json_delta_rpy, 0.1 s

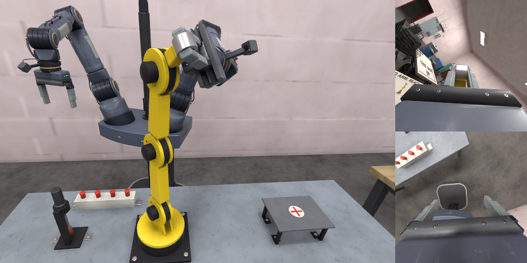R 381 -172 309, 0 0 -100, 0 -100 0, 110. L 664 405 568, 94 -16 30, -34 -47 81, 24. Base. Camera 1002 503 593, -87 -18 -45, -23 97 5

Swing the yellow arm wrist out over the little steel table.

{"left": {"position": {"x": -6.1, "y": 3.3, "z": 0.4}, "rotation": {"roll": -0.2, "pitch": -0.1, "yaw": 4.3}, "grip": 0.00}}
